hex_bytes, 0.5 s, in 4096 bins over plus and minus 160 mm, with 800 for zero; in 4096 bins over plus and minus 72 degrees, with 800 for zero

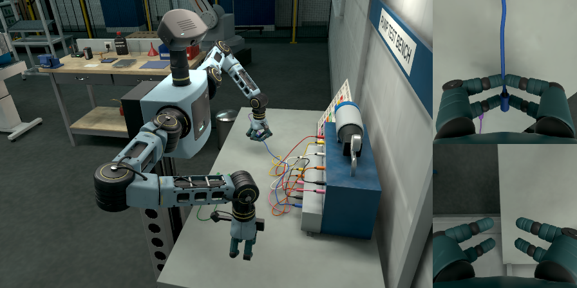R 33 732 662, 0 100 0, 27 0 96, 29, tips 19 -22 109, 19 23 109, -19 23 109, -19 -23 109. L 166 856 1487, 1 100 -1, -95 1 -31, 0, tips 19 6 107, 19 -7 107, -19 -12 107, -19 12 107. Base. Camera 917, -3 50 87, 100 6 0

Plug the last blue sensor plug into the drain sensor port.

7FC7FD802800800800BCC80080080080080080080080080080080080086F82670F800800800FFF8008008008007F9816800800800800800800800800800
